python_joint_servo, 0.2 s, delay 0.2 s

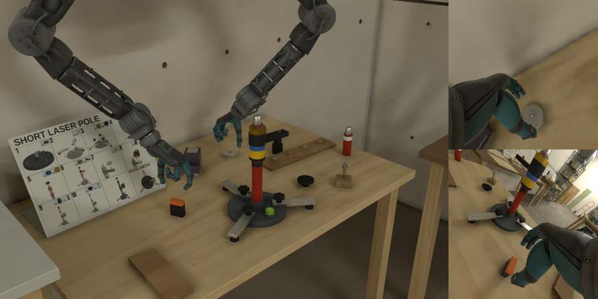R joints -40 33 -51 92 -78 -28 92, 23 -126 112, 0 0 -100, 88 47 0, 66, tips 15 6 124, 24 88 125, 6 87 125, -10 41 66. L joints 8 37 -124 76 46 -24 -94, -191 261 60, 0 0 -100, 98 19 0, 75, tips 15 -2 125, 24 -92 126, 6 -92 125, -10 -40 66. Torso joints 636. Base. Camera 1100 -794 805, -71 56 -42, 63 77 -2
right.servo_j([-0.690, 0.581, -0.889, 1.598, -1.359, -0.494, 1.609])
right.gripper.move(0.066)
right.move_thumb(0.015, 0.006, 0.124)
right.move_index(0.024, 0.088, 0.125)
right.move_middle(0.006, 0.087, 0.125)
right.move_ring(-0.010, 0.041, 0.066)
left.servo_j([0.146, 0.641, -2.165, 1.334, 0.802, -0.421, -1.637])
left.gripper.move(0.075)
left.move_thumb(0.015, -0.002, 0.125)
left.move_index(0.024, -0.092, 0.126)
left.move_middle(0.006, -0.092, 0.125)
left.move_ring(-0.010, -0.040, 0.066)
torso.move(0.636)
base.move(0.000, 0.000, 0.000)

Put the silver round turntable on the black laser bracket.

right.servo_j([-0.691, 0.582, -0.889, 1.601, -1.357, -0.494, 1.606])
right.gripper.move(0.067)
right.move_thumb(0.015, 0.005, 0.124)
right.move_middle(0.006, 0.088, 0.125)
left.servo_j([0.113, 0.565, -2.149, 1.178, 0.970, -0.374, -1.799])
left.gripper.move(0.066)
left.move_thumb(0.015, -0.007, 0.125)
left.move_index(0.024, -0.089, 0.126)
left.move_middle(0.006, -0.088, 0.125)
left.move_ring(-0.010, -0.039, 0.066)
